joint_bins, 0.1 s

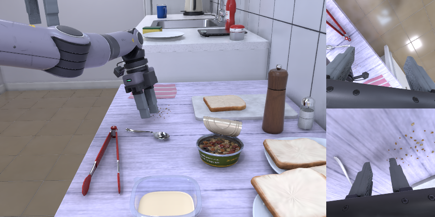R joints 72 10 -72 43 52 -91 106, 604 -209 32, 6 -25 -97, 97 25 0, 34. L joints 101 -6 -70 73 95 -111 81, 399 -59 302, 0 0 -100, 0 100 0, 94. Torso joints 325. Camera 63 -844 363, 64 68 -36, 72 -69 -3

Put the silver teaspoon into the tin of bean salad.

126 133 129 138 129 125 131 81 128 128 128 128 128 128 128 255 128
